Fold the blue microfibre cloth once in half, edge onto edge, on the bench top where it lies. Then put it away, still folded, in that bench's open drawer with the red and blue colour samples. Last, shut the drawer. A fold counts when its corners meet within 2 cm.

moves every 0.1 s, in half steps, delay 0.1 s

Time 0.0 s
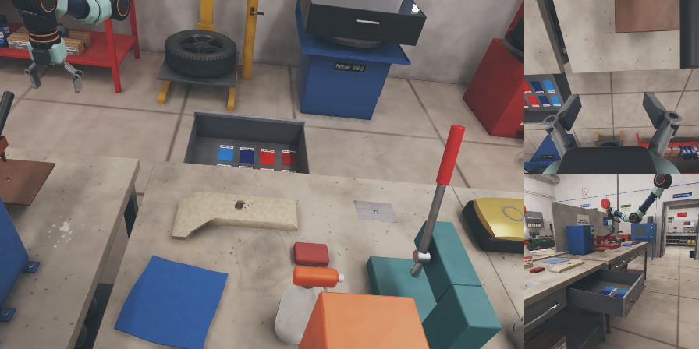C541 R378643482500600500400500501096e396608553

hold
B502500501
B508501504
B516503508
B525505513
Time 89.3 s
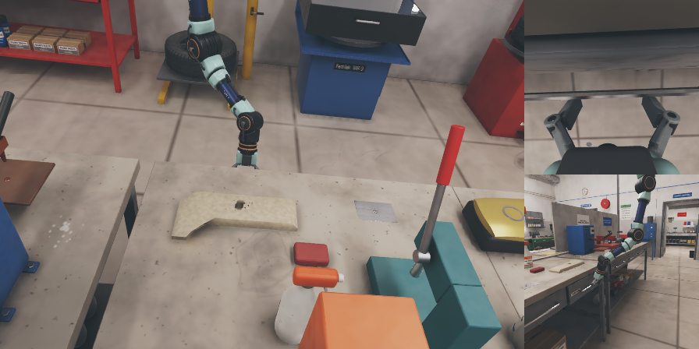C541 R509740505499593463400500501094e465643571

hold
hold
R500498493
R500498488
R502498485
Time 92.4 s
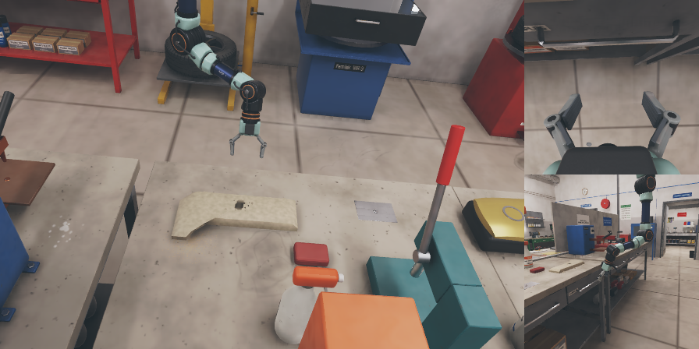C541 R510721524499593462400500501094e449645587

hold
hold
hold
hold
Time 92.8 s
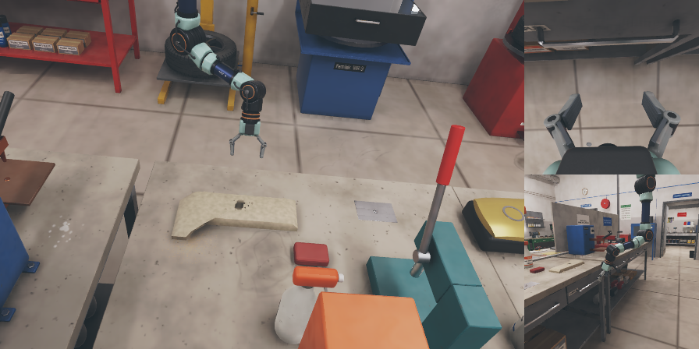C541 R510721524499593463400500501094e449645587

hold
hold
hold
hold
hold
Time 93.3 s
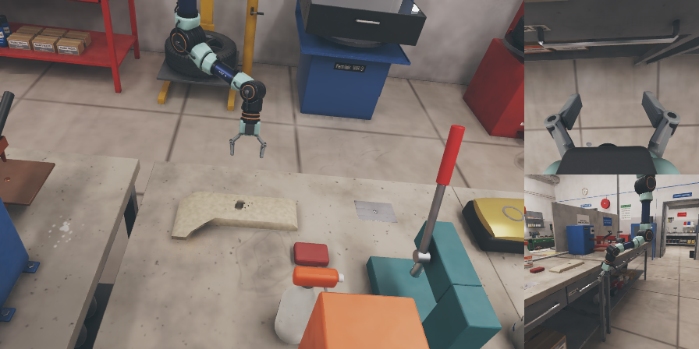C541 R510721524499593463400500501094e449645587

done
